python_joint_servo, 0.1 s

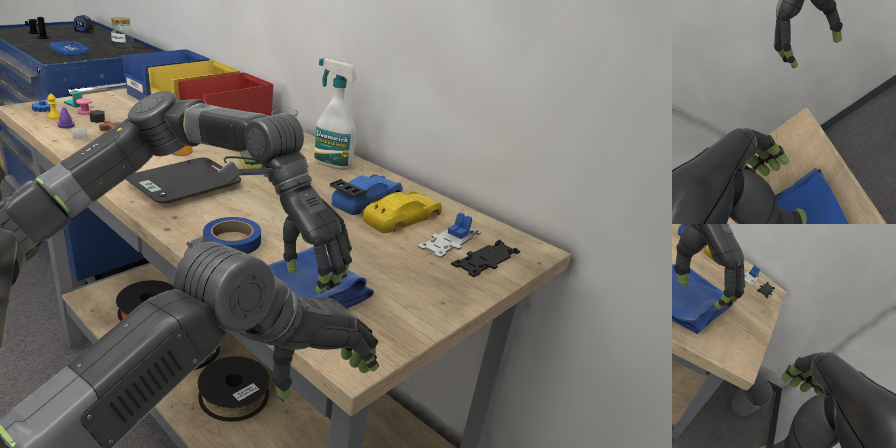R joints 129 34 -86 83 -83 65 -165, 636 -86 105, 11 9 -99, 78 61 14, 80, tips 15 -1 124, 21 94 126, 4 94 125, -13 95 121, -28 96 107. L joints -38 138 74 85 115 -62 0, 608 158 82, 1 -1 -100, -74 67 -1, 55, tips 15 -12 125, 21 -82 125, 4 -82 126, -13 -82 122, -28 -84 109. Torso joints 112. Camera 632 -619 595, 1 88 -47, 100 3 8
right.servo_j([2.256, 0.597, -1.494, 1.441, -1.457, 1.141, -2.888])
right.gripper.move(0.080)
right.move_thumb(0.015, -0.001, 0.124)
right.move_index(0.021, 0.094, 0.126)
right.move_middle(0.004, 0.094, 0.125)
right.move_ring(-0.013, 0.095, 0.121)
right.move_little(-0.028, 0.096, 0.107)
left.servo_j([-0.663, 2.415, 1.283, 1.490, 2.013, -1.086, -0.004])
left.gripper.move(0.055)
left.move_thumb(0.015, -0.012, 0.125)
left.move_index(0.021, -0.082, 0.125)
left.move_middle(0.004, -0.082, 0.126)
left.move_ring(-0.013, -0.082, 0.122)
left.move_little(-0.028, -0.084, 0.109)
torso.move(0.112)

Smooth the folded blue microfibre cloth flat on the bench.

right.servo_j([2.256, 0.592, -1.494, 1.440, -1.459, 1.140, -2.885])
right.gripper.move(0.079)
right.move_index(0.021, 0.094, 0.125)
right.move_ring(-0.013, 0.094, 0.121)
left.servo_j([-0.660, 2.408, 1.283, 1.494, 2.015, -1.089, -0.006])
left.gripper.move(0.061)
left.move_thumb(0.015, -0.007, 0.125)
left.move_index(0.021, -0.087, 0.125)
left.move_middle(0.004, -0.088, 0.126)
left.move_ring(-0.013, -0.088, 0.122)
left.move_little(-0.028, -0.089, 0.109)
